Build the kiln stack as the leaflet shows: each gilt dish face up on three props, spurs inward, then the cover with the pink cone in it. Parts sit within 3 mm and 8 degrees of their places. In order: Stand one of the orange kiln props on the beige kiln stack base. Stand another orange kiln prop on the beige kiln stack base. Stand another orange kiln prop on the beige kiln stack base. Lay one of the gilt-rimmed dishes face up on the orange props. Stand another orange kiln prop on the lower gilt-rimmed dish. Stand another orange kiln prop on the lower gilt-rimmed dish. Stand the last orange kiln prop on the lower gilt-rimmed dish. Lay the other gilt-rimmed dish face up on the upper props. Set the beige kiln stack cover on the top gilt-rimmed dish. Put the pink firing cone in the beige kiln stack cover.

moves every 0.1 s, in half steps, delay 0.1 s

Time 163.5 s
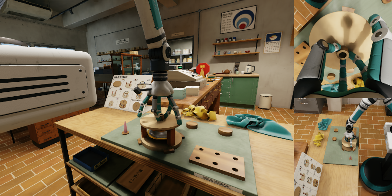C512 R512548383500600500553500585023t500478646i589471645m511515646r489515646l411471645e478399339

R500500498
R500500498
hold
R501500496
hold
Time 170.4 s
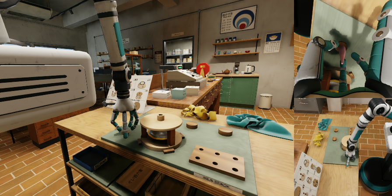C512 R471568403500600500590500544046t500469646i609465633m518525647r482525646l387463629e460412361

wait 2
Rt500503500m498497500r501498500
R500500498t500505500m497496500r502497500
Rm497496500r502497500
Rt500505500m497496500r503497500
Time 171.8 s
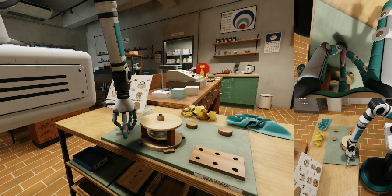C512 R471568402500600500590500544017t500485647i609465633m510513647r489515647l387463629e460413361

Rt500500499m499499499r503496500
Rt500502499m499498499r501499500
Rt500506497i503499497m497495497r502497498l501500501
Rt500509496i499500500m495493496r503496496l504501504
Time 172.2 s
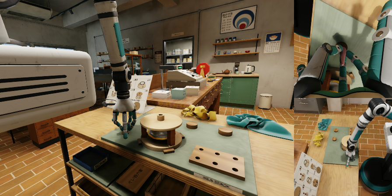C512 R471568402500600500590500544015t500485647i609465633m509512647r490513647l387463629e460413361

Ri497501503m495494496r503496497l507502506
Ri495502504l507502506
Rt500507497i496501503l506502505
Rl506502505
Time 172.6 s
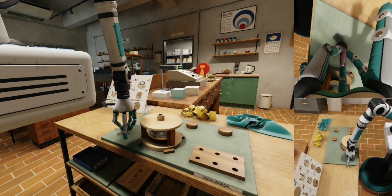C512 R471568402500600500590500544013t500487647i604466637m508512647r490513646l394465635e460413361

Ri496501503l506502504
hold
hold
R500494498i500501500l504502502
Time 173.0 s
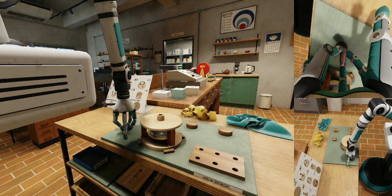C512 R471568402500600500590500544013t500487647i601467639m508512647r490513647l400467640e460413361

R500492498i501500499l505502503
R500490498i501500499l505502503
R502488498i498500501m496494497r504496497l505502503
Ri496501502
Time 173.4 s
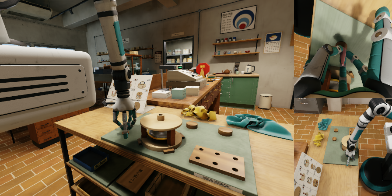C512 R471567403500600500590500544013t500487647i600468640m508512647r490513647l406469643e460412360

hold
Ri496501502m496494496
Ri496501502l501500500
R501496496
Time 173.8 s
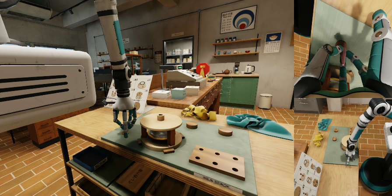C512 R471566403500600500590500544013t500487647i595469642m509512647r491513646l408471644e460411360

R501490496i496501502
R501484496
R501478496
R501476496
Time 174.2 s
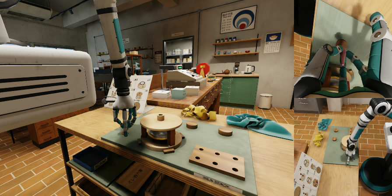C512 R471564402500600500590500544013t500487647i591470644m509512647r491513646l409471644e460410359

R500470500
R500466500
R500456498
R501446496
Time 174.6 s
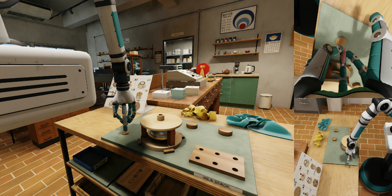C512 R471558403500600500590500544013t500487647i591470644m509512647r491513646l409471644e459406356

R503436494
R508430491
R515432484
R528438479
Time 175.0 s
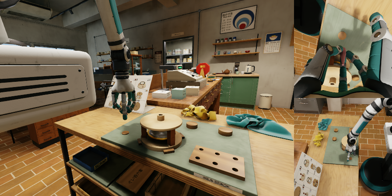C512 R472544401500600500590500544013t500487647i591470644m509512647r491513646l409471644e457398347

R546458472t500508495i499501500m495494496r503495497l501500500
R559480468l501500501
R565494467i499501501l501500501
R564498469m495493496
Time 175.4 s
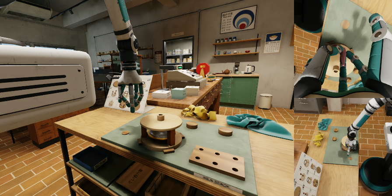C512 R482537396500600500590500544013t500487646i590471644m508512647r490513646l409471645e460392339

R563498468
R563498468
R565496467
R567498467
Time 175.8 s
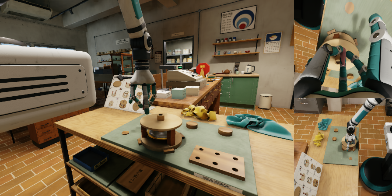C512 R496537390500600500590500544013t500487646i590471645m508512647r490513646l410471645e466392336

R563500468
R554502471
R539508476
R525512484
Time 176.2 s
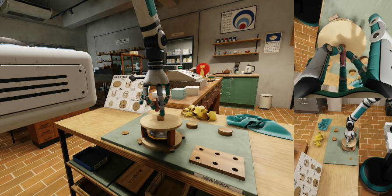C512 R508537384500600500590500544013t500487646i590471645m508512647r490513646l410471645e472393334

R514512492
R507510497
hold
hold
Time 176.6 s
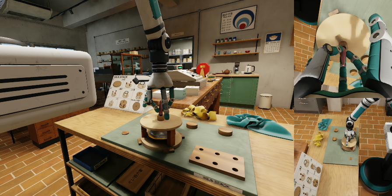C512 R511540383500600500590500544013t500487646i590471645m508512647r490513646l410471645e475395335

hold
R500500498
R500504500
R500504500
R500504498
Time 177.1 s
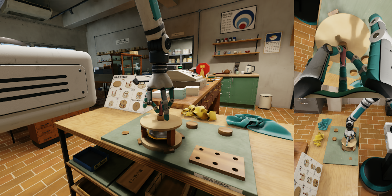C512 R511541383500600500590500544013t500487646i590471645m508512647r490513646l410471645e475395335

hold
hold
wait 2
R500500498
R500502498
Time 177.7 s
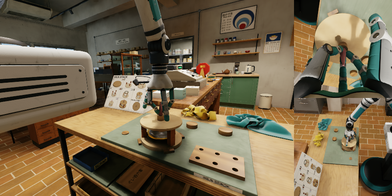C512 R511541383500600500590500544013t500487646i590471645m508512647r490513646l410471645e476396336

hold
R500500498
R501502496
R501502496
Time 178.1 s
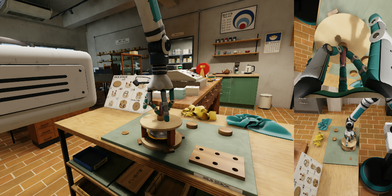C512 R511542383500600500590500544013t500487646i590471645m508512647r490513646l410471645e476396336

R500502498
Rt501507497m494493496r504495497l501500500
R500500498
hold
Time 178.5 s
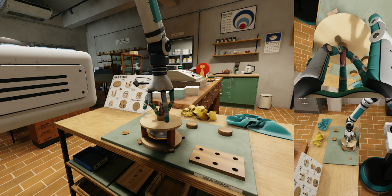C512 R511543383500600500590500544013t500487647i590471645m508512647r490513646l411471645e476396336

hold
Rt501508496m494493495r505495497
hold
hold
R500500498t501508495
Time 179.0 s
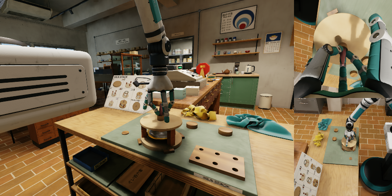C512 R511543383500600500590500544013t500487647i590471645m508511647r490513646l411471645e476396336

R500502498m494492495r505494496
R498502498t501509495
hold
R499504496
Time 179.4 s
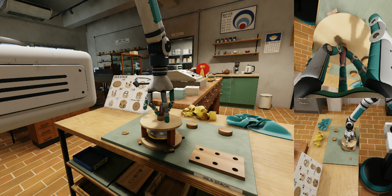C512 R511543383500600500590500544012t500487647i590471645m508511647r490513646l411471645e476396337

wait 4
Rt500504498m497496498r503497498
R499502496t500501500m500499500r500499500
Rt500499500m500501500r500501500
R499500496m501501500r500501500
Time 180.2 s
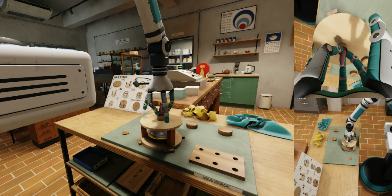C512 R511543383500600500590500544013t500487647i590471645m508511647r490513647l411471645e476396337

Rt500499500m501501500
Rt500499499m501502500r499501499
Rt500495499i502499499m504505500r497504499l498500499
Rt500491499i512496493m507509500r495507500l488496493
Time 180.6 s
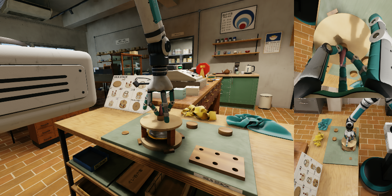C512 R511543383500600500590500544016t500485647i590471645m508512647r489514647l411471645e476396337

R500498498t500489500i516495490m509512500r494509501l484495491
Rt500489501i516495489m507509500r494510501l484495490
Rt500490500i511496491m506508500r494510500l488496491
Rt500490500i508497493m506507500r493510500l492498493
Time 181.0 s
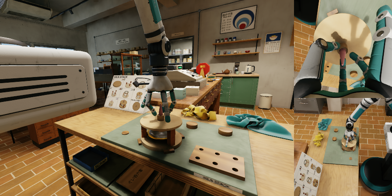C512 R511543383500600500590500544040t500473647i604466637m516523646r483523647l396466637e476396337

Rt500489500m507508500r493510500l495498495
Rt500489500m507509500r493510500l497499497
Rt500489500m507510500r493509500
Rt500489500i501500499m507510500r493509500
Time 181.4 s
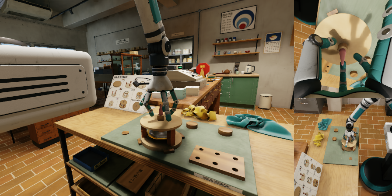C512 R511543383500600500590500544066t500459647i612464630m524532646r475535647l389464630e476396337

Rt500489500m507509500r493509500
Rt500489500m507509500r493510500
Rt500489500m507509500r493510500
R500494498t500489500m507510500r493510500
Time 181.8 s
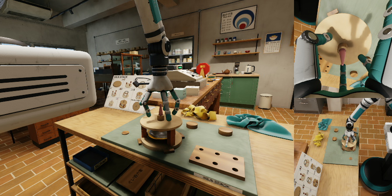C512 R511543383500600500590500544094t500445647i612464629m532543647r467546647l388463630e476396337

R500478498t500489500m507510500r493509500
R499458496t500489500m507510500r493509500
R499444496t500489500m506509500r493509500
R496434497t500489500m506509500r493509500
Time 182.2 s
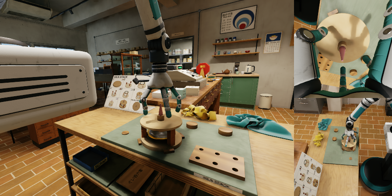C512 R511540383500600500590500544119t500433647i613464629m539554647r459556647l388463630e474394334

R492428499t500488500m506509500r494509500
R484426499t500491500m507509500r494509500
R469430505t500492500m507509499r495507499
R451436512t500494500m504506500
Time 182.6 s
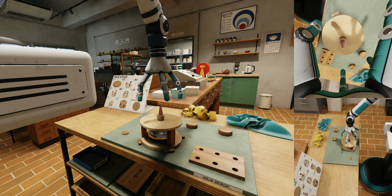C512 R509524383500600500590499544152t500416647i613464629m549567647r450569647l388463630e468387326

R436450517r499501500
R425466519
R422478519
R426484515
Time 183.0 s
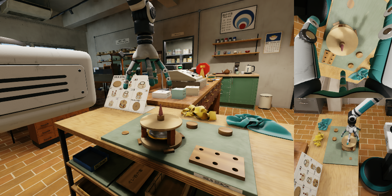C512 R496513387501600500590499544158t500410647i613464629m553573647r447573647l388463630e459383320

R431490512
R437492511
R447494511
R458496509
